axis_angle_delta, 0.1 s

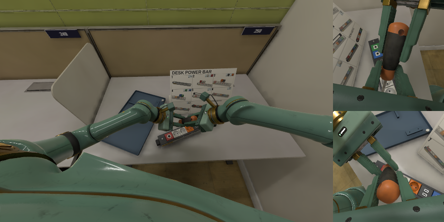R 396 -8 982, 10 64 -76, 98 -19 -3, 33. L 399 21 956, 34 -75 -57, -93 -20 -30, 27. Base. Head 16 54. Camera 116 20 1425, 56 16 -81, 27 -96 0

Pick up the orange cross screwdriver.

right position: 0.0 0.0 0.0; rotation: -0.22 -0.97 -0.08 0.1; gripper: 2.3
left position: 0.0 0.0 0.0; rotation: -0.37 -0.53 -0.77 0.2; gripper: 0.0
base: 0.0 0.0 0.0
